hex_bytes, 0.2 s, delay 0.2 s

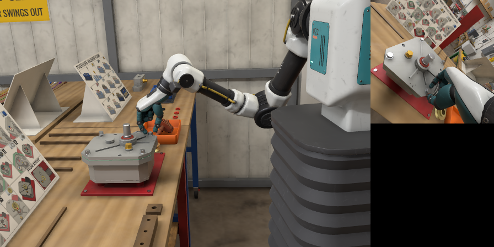R -130 422 1182, 0 100 9, -100 0 -4, 6, tips 10 33 124, 17 64 125, 7 44 64, -10 40 58, -22 40 52. Base. Camera 1442, -1 32 95, 100 4 0

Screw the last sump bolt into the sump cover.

7B29B076B7BB74F64EE2A8167F58008008008007FA7FE82C8017FE81D7FB7F980F800800800
